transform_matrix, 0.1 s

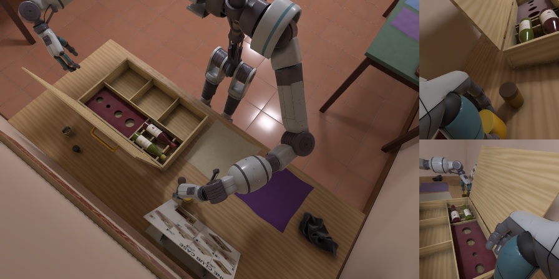R 528 -561 1084, -32 27 -91, 65 76 0, 60, tips 21 18 153, 30 98 155, 6 98 155. L 678 258 867, 0 0 -100, -53 85 0, 38, tips 21 -28 153, 30 -85 155, 6 -87 154. Base. Camera 906 426 2197, -36 -18 -91, -59 80 8
right matrix: -0.691 0.646 -0.325 0.528 0.586 0.763 0.273 -0.561 0.424 -0.002 -0.906 1.084; gripper: 0.060; thumb: 0.021 0.018 0.153; index: 0.030 0.098 0.155; middle: 0.006 0.098 0.155
left matrix: -0.851 -0.526 0.000 0.678 -0.526 0.851 0.000 0.258 0.000 0.000 -1.000 0.867; gripper: 0.038; thumb: 0.021 -0.028 0.153; index: 0.030 -0.085 0.155; middle: 0.006 -0.087 0.154
base: 0.000 0.000 0.000

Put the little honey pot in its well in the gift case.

left matrix: -0.851 -0.525 0.000 0.678 -0.525 0.851 0.001 0.258 0.000 0.001 -1.000 0.872; gripper: 0.023; thumb: 0.023 -0.044 0.150; index: 0.030 -0.073 0.152; middle: 0.006 -0.082 0.153
